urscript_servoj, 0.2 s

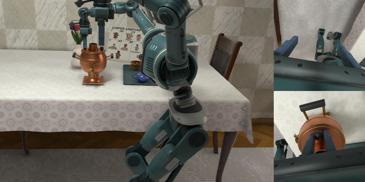R joints -34 131 10 67 -47 79 -11, 469 -530 1026, 0 -1 -100, 0 -100 1, 25. L joints -13 144 46 95 145 -101 40, 351 224 1230, 0 0 -100, 0 -100 0, 110. Torso joints 340. Base. Camera 334 1353 1466, -11 -92 -37, -99 9 5
servoj([-0.5870, 2.2900, 0.1787, 1.1758, -0.8215, 1.3846, -0.1842]) # right
rq_move(198) # right
servoj([-0.2233, 2.5060, 0.8034, 1.6579, 2.5321, -1.7653, 0.6969]) # left
rq_move(0) # left
set_torso([0.340])
set_base([0.000, 0.000, 0.0000])

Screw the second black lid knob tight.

servoj([-0.5769, 2.3095, 0.1407, 1.1857, -0.7886, 1.3653, 0.0158]) # right
rq_move(204) # right
servoj([-0.2234, 2.5067, 0.8037, 1.6568, 2.5324, -1.7658, 0.6967]) # left
set_base([0.000, 0.000, 0.0001])
